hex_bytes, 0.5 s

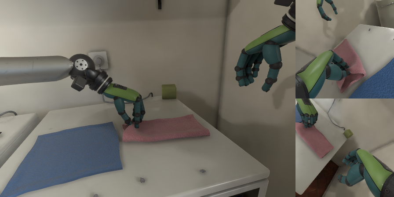R 259 113 391, -1 100 1, -37 -1 93, 42, tips 15 18 124, 21 76 125, 4 75 125, -13 76 122, -27 78 109. L -57 232 443, 14 99 1, -99 14 -6, 0, tips 15 -38 126, 22 -54 127, 4 -52 127, -13 -47 122, -28 -49 109. Camera 269, -2 33 94, 100 6 0

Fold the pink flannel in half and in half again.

7FF7FF8008008008008F280080080080080080080080080080080080080080080080A5F951F800800800FFF800800800800800800800800800800800800800800800
